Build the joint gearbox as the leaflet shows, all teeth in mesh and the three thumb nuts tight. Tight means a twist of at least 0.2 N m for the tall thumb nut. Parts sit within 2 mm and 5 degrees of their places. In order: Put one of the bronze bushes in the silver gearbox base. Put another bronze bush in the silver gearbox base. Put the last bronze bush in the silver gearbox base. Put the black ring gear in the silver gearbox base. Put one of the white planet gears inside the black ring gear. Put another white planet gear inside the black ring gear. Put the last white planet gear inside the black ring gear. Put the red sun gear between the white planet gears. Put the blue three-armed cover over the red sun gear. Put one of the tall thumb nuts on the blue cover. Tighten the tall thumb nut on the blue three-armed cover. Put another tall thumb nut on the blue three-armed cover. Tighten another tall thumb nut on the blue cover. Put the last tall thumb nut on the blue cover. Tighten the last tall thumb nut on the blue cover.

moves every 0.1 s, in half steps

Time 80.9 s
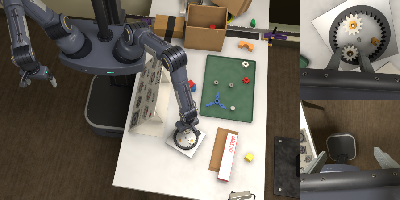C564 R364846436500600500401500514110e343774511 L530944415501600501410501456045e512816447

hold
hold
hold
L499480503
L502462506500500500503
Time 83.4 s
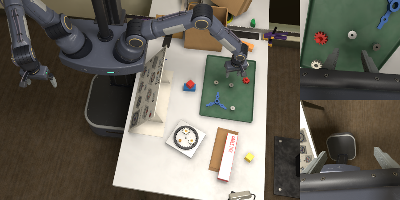C564 R364846436500600500401500514110e343774511 L600932493499600500401499486052e546817503

L570498583499508498500
L570500583500508500500
L568508579502508499500
L562516574501506497500
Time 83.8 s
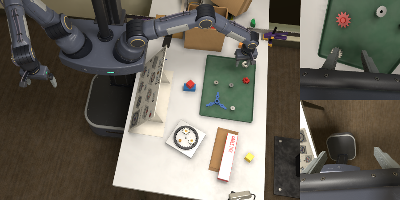C564 R364846436500600500401500514110e343774511 L615933511499600500400499492052e551830512

L548528557499504498500
L531538539500504500500
L516536520
L506524508
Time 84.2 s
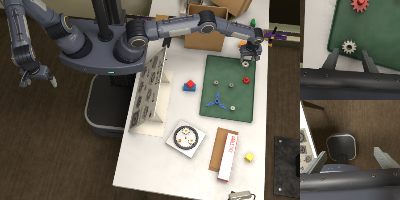C564 R365845436500600500401500514110e343774511 L623940520499600499400499495052e553846517

L501512502
hold
hold
L498498501
L498500501
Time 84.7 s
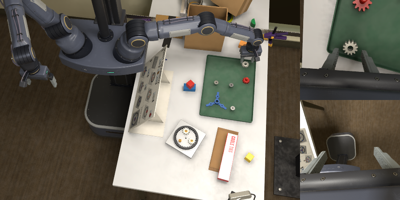C564 R364846436500600500401500514110e343774511 L623942520500600500400500495052e554847517

L497508499
L497518499
L497524499
L498524501501500497500
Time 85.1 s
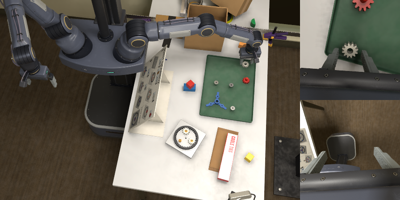C564 R364846436500600500401500514110e343774511 L623946520500600500400500495052e554850517

L498520501
L498512501
hold
L497500499
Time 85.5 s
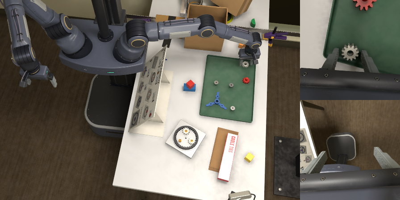C564 R364846436500600500401500514110e343774511 L623949520501600500400501495052e554852516

L497500499500500500460
L498498501500500500460
L498498501500500500460
hold
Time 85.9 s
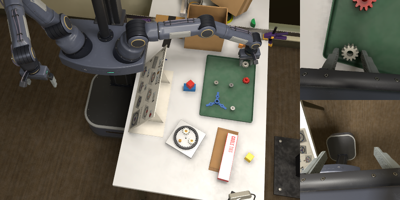C564 R364846436500600500401500514110e343774511 L623949520501600500400501495044e554852516

hold
L498498501500500500461
hold
hold
L498482501
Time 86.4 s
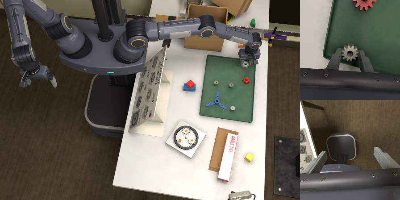C564 R364846436500600500401500514110e343774511 L623949520500600500400500495039e554853516

L497462499
L493436493
L483420482
L464424461500502500500
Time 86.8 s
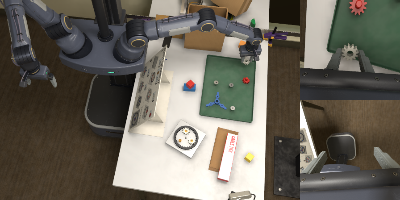C564 R364846436500600500401500514110e343774511 L621935517501600500400501495039e553840515

L446440442
L435466428498502501500
L430486422
L429496420499502503500
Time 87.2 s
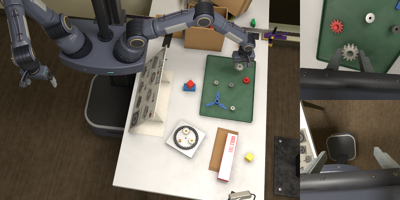C564 R364846436500600500401500514110e343774511 L607929501501600499400501497039e548821509

L428496418
L429496420500502500500
L430498422500504500500
L429498420
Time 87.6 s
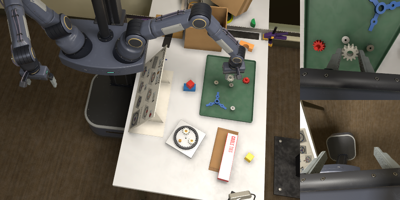C564 R364846436500600500401500514110e343774511 L592929484500600500400500499039e543812499

L428498418500502500500
L427496421500502500500
L429498423498504501500e478482464
L429498420e479486461
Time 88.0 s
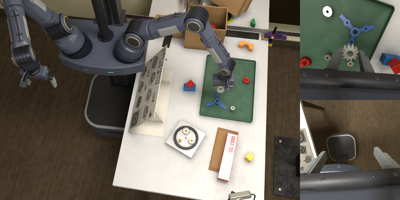C564 R364846436500600500401500514110e343774511 L577929466500600499400500501039e537807490

L429498420501502502500e477488455
L429496420500502500500
L427496421500504500500
L427496421
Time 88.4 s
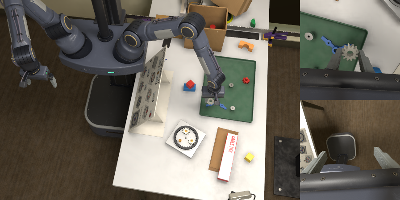C564 R364846436500600500401500514110e343774511 L562929449500600500400500503039e532804480

L430498422500502500500
L430498422500502500500
L430498422498504501500
L429498423
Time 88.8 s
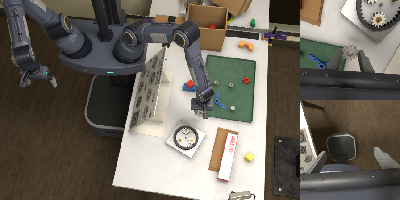C564 R364846436500600500401500514110e343774511 L547929431500600500400500504039e525804469

L429498423500502500500
L429496420
L430498422500502500500
L432502425
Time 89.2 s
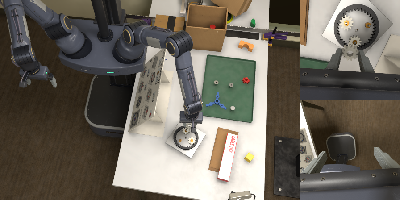C564 R364846436500600500401500514110e343774511 L532929414500600500400500506039e517806459

L436508427
L450520444
L462528458498502501500
L478526479
